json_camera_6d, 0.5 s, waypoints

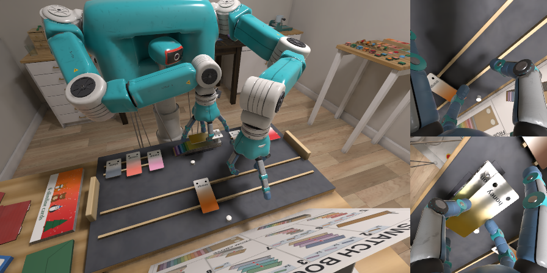R 3 -8 640, 1 76 65, 32 62 -72, 31, tips 0 -22 122, 76 0 122, 0 22 122, -76 0 122. L 111 85 514, 0 76 66, 95 -21 24, 45, tips 0 29 123, 96 0 109, 0 -29 123, -96 0 108. Base. Camera 495, -1 -76 -65
{"right": {"position": [0.003, -0.008, 0.640], "rotation": [0.949, -0.213, 0.234, 0.316, 0.618, -0.720], "gripper": 0.031, "thumb": [0.000, -0.022, 0.122], "index": [0.076, 0.000, 0.122], "middle": [0.000, 0.022, 0.122], "ring": [-0.076, 0.000, 0.122]}, "left": {"position": [0.111, 0.085, 0.514], "rotation": [-0.314, -0.621, 0.718, 0.949, -0.208, 0.235], "gripper": 0.045, "thumb": [0.000, 0.029, 0.123], "index": [0.096, 0.000, 0.109], "middle": [0.000, -0.029, 0.123], "ring": [-0.096, 0.000, 0.108]}, "base": [0.000, 0.000, 0.000]}

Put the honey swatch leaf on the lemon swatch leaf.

{"right": {"position": [-0.001, -0.012, 0.653], "rotation": [0.948, -0.214, 0.235, 0.318, 0.618, -0.720], "gripper": 0.016, "thumb": [0.000, -0.016, 0.120], "index": [0.076, 0.000, 0.122], "middle": [0.000, 0.012, 0.118], "ring": [-0.076, 0.000, 0.122]}, "left": {"position": [0.111, 0.085, 0.514], "rotation": [-0.314, -0.621, 0.718, 0.949, -0.208, 0.235], "gripper": 0.045, "thumb": [0.000, 0.029, 0.123], "index": [0.097, 0.000, 0.108], "middle": [0.000, -0.029, 0.123], "ring": [-0.096, 0.000, 0.109]}, "base": [0.000, 0.000, 0.000]}
